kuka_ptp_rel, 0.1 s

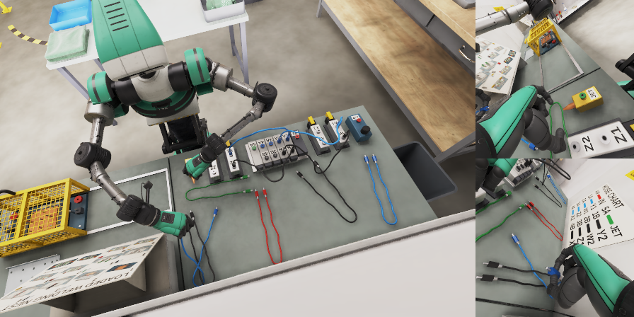R joints 96 15 -68 55 89 -67 -46, 682 -1 159, 26 -6 -96, 21 98 0, 1, tips 18 35 106, 19 57 107, 7 45 63, -10 43 56, -22 42 51. L joints 80 54 -63 112 104 -73 -27, 444 91 119, -7 -1 -100, -13 99 0, 35, tips 15 -13 113, 15 -83 115, 7 -44 74, -10 -40 66, -21 -39 60. Torso joints 197. Base. Camera 888 234 992, -46 3 -89, 25 96 -9

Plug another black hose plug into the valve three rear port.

R: PTP_REL {A1 0.00, A2 -0.04, A3 0.00, A4 -0.10, A5 0.02, A6 0.00, A7 -0.06}
R: GRIP(0.0)
L: PTP_REL {A1 -0.04, A2 -3.45, A3 -0.49, A4 -5.46, A5 -0.02, A6 -0.59, A7 -1.66}
L: GRIP(42.6)
L: SET_index({index_x -0.1, index_y -0.5, index_z 0.9})
